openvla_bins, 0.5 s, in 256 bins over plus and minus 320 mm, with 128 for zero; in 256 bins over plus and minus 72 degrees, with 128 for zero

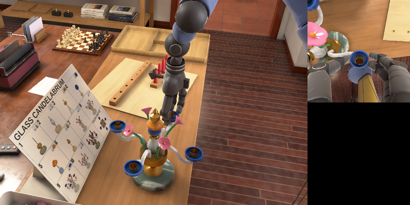R 61 39 1097, -3 81 59, 39 -53 75, 54, tips 0 -39 176, 15 39 178, -15 38 178. Base. Camera 861, 3 -80 -59

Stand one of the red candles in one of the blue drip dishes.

128 122 124 128 128 128 96 128 128 128 128 128 128 128 129 128 128 128 128
